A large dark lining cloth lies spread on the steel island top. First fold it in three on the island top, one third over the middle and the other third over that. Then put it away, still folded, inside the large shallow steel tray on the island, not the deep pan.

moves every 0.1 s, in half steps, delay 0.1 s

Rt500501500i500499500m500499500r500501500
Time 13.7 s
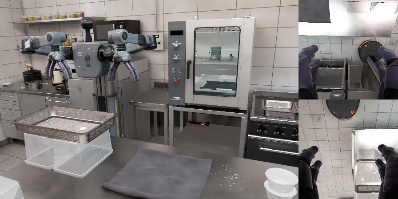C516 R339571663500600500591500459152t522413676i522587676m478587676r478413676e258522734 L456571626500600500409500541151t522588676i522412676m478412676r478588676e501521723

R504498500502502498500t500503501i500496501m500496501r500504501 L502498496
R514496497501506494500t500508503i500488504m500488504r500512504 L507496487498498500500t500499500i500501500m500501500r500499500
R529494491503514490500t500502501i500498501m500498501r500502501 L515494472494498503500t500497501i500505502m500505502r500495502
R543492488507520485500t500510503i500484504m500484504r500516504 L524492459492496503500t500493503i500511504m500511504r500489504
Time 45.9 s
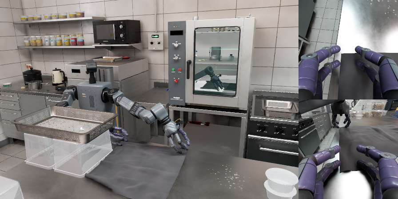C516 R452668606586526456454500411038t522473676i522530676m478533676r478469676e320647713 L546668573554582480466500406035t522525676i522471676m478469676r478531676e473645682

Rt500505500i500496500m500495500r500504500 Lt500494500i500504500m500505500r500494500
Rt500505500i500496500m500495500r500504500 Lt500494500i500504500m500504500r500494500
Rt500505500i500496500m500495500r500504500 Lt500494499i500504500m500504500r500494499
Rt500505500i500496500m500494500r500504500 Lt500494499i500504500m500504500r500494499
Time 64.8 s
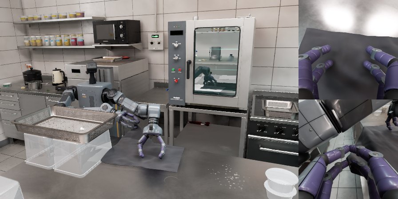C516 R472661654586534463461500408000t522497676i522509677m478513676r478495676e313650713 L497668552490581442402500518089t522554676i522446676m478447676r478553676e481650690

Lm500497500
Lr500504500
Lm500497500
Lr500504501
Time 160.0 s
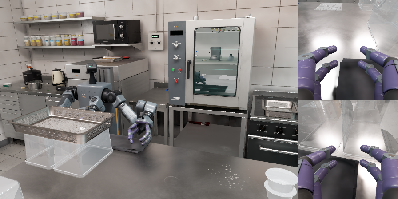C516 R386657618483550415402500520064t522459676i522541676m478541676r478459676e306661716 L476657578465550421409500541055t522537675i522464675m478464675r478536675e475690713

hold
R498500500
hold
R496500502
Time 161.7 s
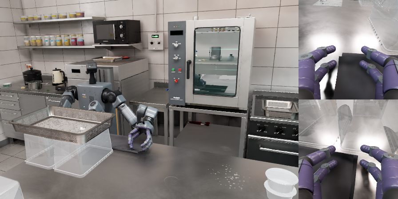C516 R384667619484550415402502519064t522459676i522541676m478541676r478459676e304670720 L476667578464550421409498541065t522542676i522458676m478458676r478542676e472695715

Re507516507 Lt500500499
Rm500501500
hold
hold
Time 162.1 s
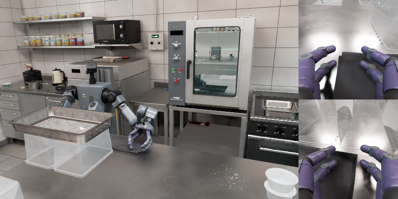C516 R384667619484550415402502519064t522459676i522541676m478541676r478458676e305672721 L476668578464550421409498541065t522542676i522458676m478458676r478542676e472695716

Rt500504500i500496500m500497500r500503500 Lt500497500i500504500m500503500r500497500
Rt500505500i500494500m500495500r500505500 Lt500495500i500505500m500505500r500495500
Rt500505500r500505500 Li500505500
Rt500505500i500494500m500495500r500505500 Lt500496500i500505500m500505500r500495500
Rt500506500i500494500m500495500r500505500 Lt500496500i500505500m500505500r500495500
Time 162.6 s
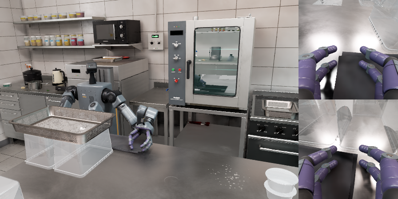C516 R384667619484550415402502519055t522463676i522537676m478539676r478460676e305672721 L476668578464550421409498541056t522538676i522462676m478460676r478539676e472695716

Rt500506500i500494500m500495500r500506500 Lt500496500i500505500m500505500r500495500
Rt500506500i500494500m500495500 Lt500496500i500505500m500505500r500494500
Rt500506500i500494500m500495500r500506500 Lt500496500i500505500m500505500r500494500
Rt500506500i500494500m500495500r500506500 Lt500496501i500505500m500505500r500494500
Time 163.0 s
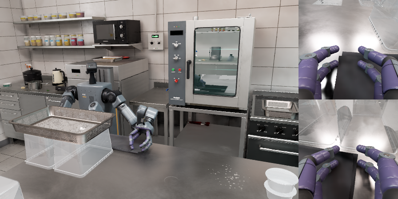C516 R384667619484550415402502519040t522470676i522530676m478534676r478462677e305672721 L476668578464550421409498541046t522533676i522468676m478464676r478536676e472695716

Rt500506500i500494500m500495500r500506499 Lt500496501i500505500m500505500r500494500
Rt500506500i500494500m500495500r500507499 Lt500495500i500505500m500505500r500494499
Rt500506500i500494500m500495500r500507499 Lt500494500i500505500m500505500r500493500
Rt500506500i500494500m500495500 Lt500494500i500505500m500505500
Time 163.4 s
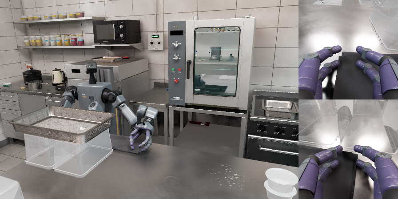C516 R384667619484550415402502519025t522478676i522523676m478530676r478465677e305672721 L476668578464550421409498541035t522528676i522474676m478468676r478532677e472695716

Rt500505500i500494500m500495500r500506500 Lt500494500i500505500m500506500r500493500
Rt500505500i500494500m500495500r500506500 L500506498500500500500t500494500i500505500m500506500r500492499
Rt500505500i500494500m500494500r500507500 Lt500494500i500505500m500506500r500497499
Rt500506500i500494500m500494500r500503499 Lt500494500i500505500m500506500
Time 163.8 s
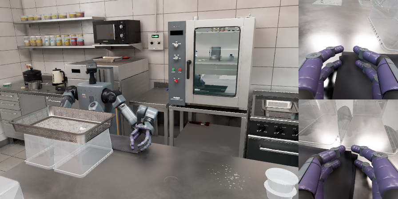C516 R384667619485550415402502519011t522485676i522515677m478524676r478467677e305672721 L476668578464550421409497541021t522520676i522480676m478473676r478530677e472695716

R496506498t500506500i500494500m500494500 Lt500494500i500506500m500506500
Rt500506500i500493500m500494500 Lt500494500i500506500m500506500r500497499
Rt500506499i500493499m500494499 Lt500494500i500506500m500507500r500497499
Rt500506499i500493499m500494499r500502499 Lt500494499i500506499m500507499
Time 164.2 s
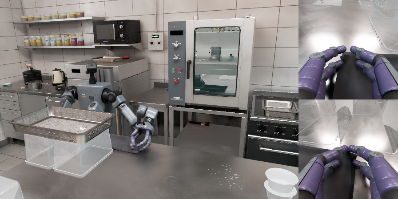C516 R384667619485550415402503519000t522492676i522509677m478518676r478467677e305672721 L476668578464550421409498541007t522512676i522486676m478479677r478531677e472695716

Rt500506499m500494499 Lt500494499i500506499m500507499r500498499
Ri500493498m500495500 Lt500495500i500505500m500507499
Rm500496501r500501500 Lt500495500i500505500m500506500
Rm500495500 Lt500495500i500506500m500505500r500499500
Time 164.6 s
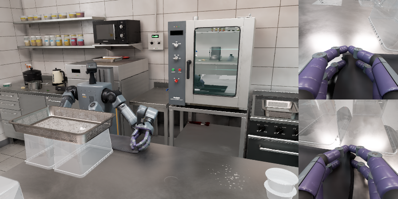C516 R384668619485550415402503519000t522494678i522509678m478512676r478466676e305672721 L476668578464550421409497541000t522507676i522491677m478486676r478531676e472695716

Rm500494500 Lt500495499i500508499m500505500
Rm500494499 Li500508498m500506499
Rm500494500 Lm500506500
Rt500507497i500489496m500495498r500506499 Lm500506500
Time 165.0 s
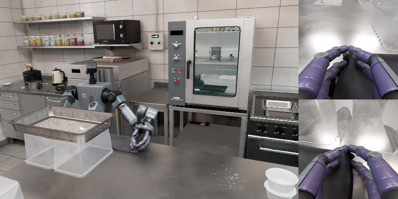C516 R384668619484550415402502519000t522494678i522509678m478506676r478466676e305672721 L476668578464550421409497541000t522506678i522491679m478492676r478531676e472695716

Rt500516493i500477489m500485492r500519495 Lm500505500
Rt500525486i500464478m500473482r500534488 Lt500489495i500516493m500509495r500489497
Rt500532480i500454469m500467476r500542482 Lt500480489i500530484m500521487r500475491
Rm500473480r500536483 Lt500471482i500542473m500531478r500461483
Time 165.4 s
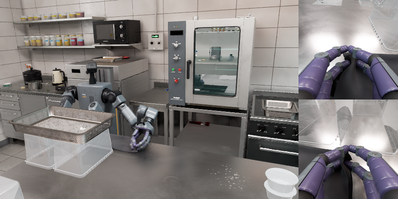C516 R384668619485550415402503519000t522495677i522508678m478495671r478474674e305672721 L476668578463550421409497541000t522506678i522491678m478498676r478531676e472695716

Rr500535484 Lt500468480i500546469m500529479r500460482
Rm500474481
Lm500527481
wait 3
R498498500 L504498500
R498494500 L502492502
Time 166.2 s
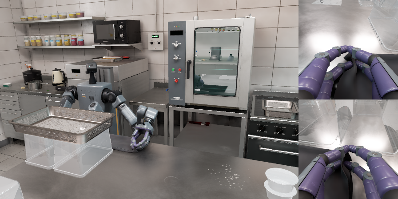C516 R384668619485550415402503519000t522496677i522508678m478494670r478475674e305672721 L476668578463550422409497541000t522504677i522492678m478505671r478526674e472695716

R500484502 L502484502498500496500
R502474504500500504500 L503474506
R505466508503500506500 L503466510500500496500
R505462512502498504500 L503460514
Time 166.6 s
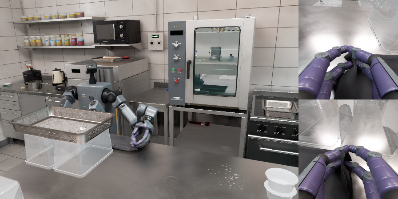C516 R385664619484550415402501519000t522496677i522508678m478494670r478475674e306671720 L476664579464550421409499541000t522504677i522492678m478505671r478526674e473694715

R508460517502498502500e505480491 L506456517502500496500
R508456521504498500500 L506452519
R508454523504496500500 L508452521502500498500
R510458521 L508456519504500498500
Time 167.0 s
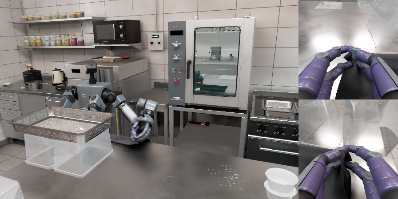C516 R387655623485552416402500517000t522496677i522508678m478494670r478475674e308667718 L477655583465551422409500541000t522504677i522492678m478505671r478525675e475691714

R508468515502498500500 L506466516
R505478512 L503476510e512486501
L500488504
L500496502
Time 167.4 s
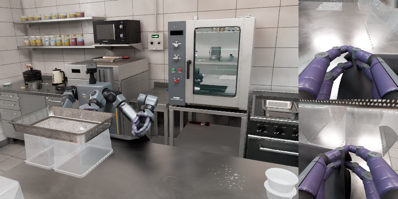C516 R389649626487553416401500516000t522496677i522508678m478494670r478475674e310665718 L478649585466553422409500541000t522504677i522492678m478504671r478525675e478688713

R498500500
hold
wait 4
R500498500 L500496500
R500492500e498488498 L500490500
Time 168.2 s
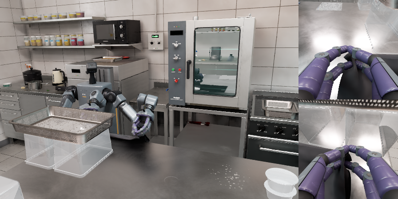C516 R388649626486553416401500516000t522496677i522508678m478494670r478475674e310665718 L478649585465553423409500541000t522504677i522492678m478504671r478525675e478687713

R500482502e498480498 L500482500e500484500
R498474502e498474500 L500474502e500476500
R498466502e500466500 L500466502e500468500
R498458500e500460500 L500458500e500460500
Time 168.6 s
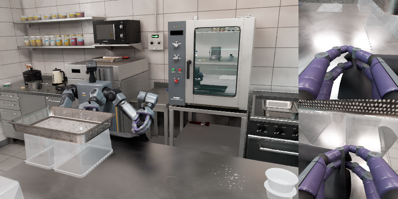C516 R389644626486553416401500516000t522496677i522508678m478494670r478475674e310661717 L478644585465553423409500541000t522504677i522492678m478504671r478525675e478684713

R498452502e502456500 L500452500e502454498
R498448502e504454498 L500446502e504452498
R500450502e504454498 L498448502e504454498
R500456500e502458500 L498456500e500458498
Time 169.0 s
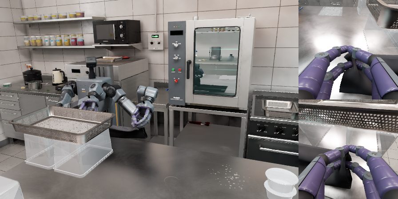C516 R389634626486553416401500516000t522496677i522508678m478494670r478475674e310652717 L478634586466553422409500541000t522504677i522492678m478505671r478525675e478674713

R498458500e500458500 L500460500e500460500
R498462500e500460500 L500462500e500460502
R498460502e500460500 L500460500e500460500
R500460502e500460500 L500460502e498460500
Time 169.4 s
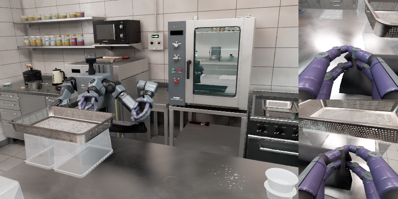C516 R389625626486553416401500516000t522496677i522508678m478494670r478475674e311643717 L478625585465553423409500541000t522504677i522492678m478504671r478525675e479665712

R500458500e500458500 L500458502e500458500
R498456500e500458500 L500456500e502456500
R498458502e500458500 L500458500e500458500
R500458502e500458500 L498456500e500458500
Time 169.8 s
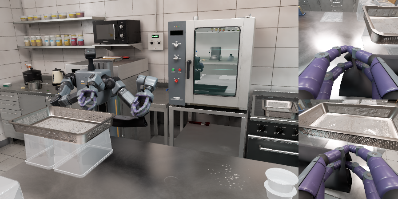C516 R388615626486553416401500516000t522496677i522508678m478494670r478475674e311634717 L478616585465553423409500541000t522504677i522492678m478504671r478525675e479656712

R498460500e500458500 L498458502e500460500
R498458500e500458500 L500458502e500458500
R498456502e500456500 L500458500e500458500
R500456502e502456500 L500454500e500456498
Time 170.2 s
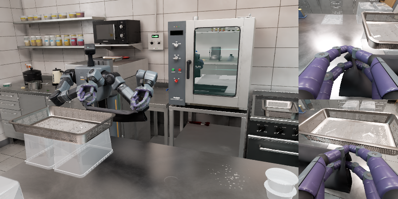C516 R388606626486553416401500516000t522496677i522508678m478494670r478475674e311625717 L478607586465553423409500541000t522504677i522492678m478504671r478525675e478647713

R500458502e500458500 L500456500e500458500
R498458500e500458500 L500458500e500458500
R498456500e500458500 L500458502e500458500
R498456500e500458500 L500456502e500458500
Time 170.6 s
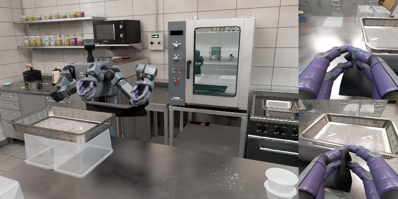C516 R389597626486553416401500516000t522496677i522508678m478494670r478475674e311615717 L478597585465553423409500541000t522504677i522492678m478504671r478525675e478638712

R500458502e500458500 L498458500e500458502
R498458502e500458500 L498458500e500458500
R498458502e500458500 L500458500e500458500
R498462500e498458500 L500460502e500460502
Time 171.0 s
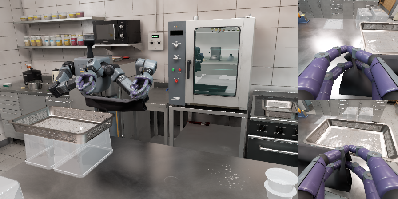C516 R389588626486553416401500516000t522496677i522508678m478494670r478475674e311606717 L478588585465553423409500541000t522504677i522492678m478504671r478525675e478629712

R500468500e498462500 L500466502e498464504
R498476502e498470502 L500476500e498472504
R498484502e498482500 L500484500e498482502
hold
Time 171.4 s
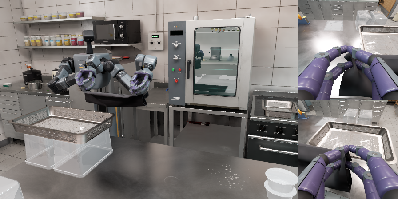C516 R389582626486553416401500516000t522496677i522508678m478494670r478475674e310598717 L478582585465553423409500541000t522504677i522492678m478504671r478525675e478621713

hold
hold
hold
hold
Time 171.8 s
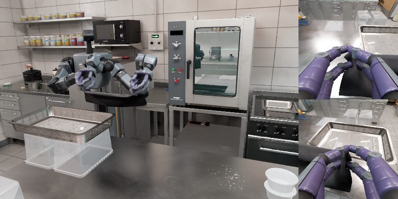C516 R389581626486553416401500516000t522496677i522508678m478494670r478475674e310597717 L478582585465553423409500541000t522504677i522492678m478504671r478525675e478620713

hold
hold
hold
hold
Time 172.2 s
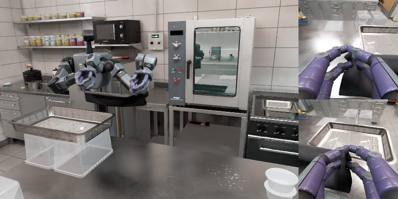C516 R389581626486553416401500516000t522496677i522508678m478494670r478475674e310597717 L478581585465553422409500541000t522504677i522492678m478504671r478525675e478620713

hold
hold
R488492499502500500500 L488492499
R473484495 L473484495502498500500
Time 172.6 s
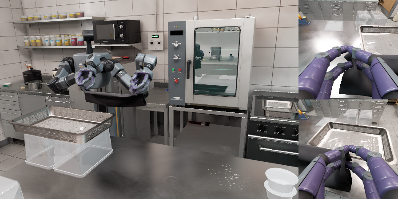C516 R388581626486553416401500516000t522496677i522508678m478494670r478475674e310597717 L478581585465553423409500541000t522504677i522492678m478504671r478525675e478620713

R451474491502500500500 L451472491504496498500
R434466489504502500500 L434462489504496498500
R424458488506502499500e464488500 L422458488504496498500
R422458486e460486500 L420456486504496498500
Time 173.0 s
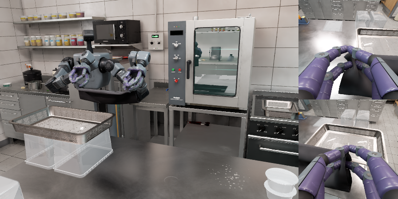C516 R377575624486555418401500517000t522496677i522508678m478494670r478475674e306597717 L467575583468555423408500538000t522504677i522492678m478504671r478525675e479617710

R423462478504502500500e462484500 L424462480504496500500
R427468471506502499500 L425468474504498500500
R429478459508502499500 L426478461504500498500
R433488451508500499500 L429488451506500497500
